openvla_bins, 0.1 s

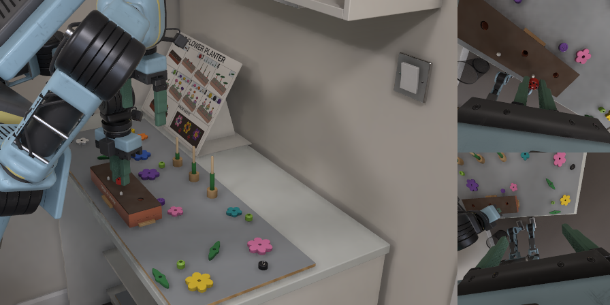R -171 -85 1187, -1 90 44, 65 34 -68, 110. L -261 61 1433, -2 90 44, 79 28 -54, 20. Base. Camera 784, 1 -90 -44

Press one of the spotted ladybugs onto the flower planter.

128 128 128 128 128 128 255 128 128 128 128 128 128 1 128 128 128
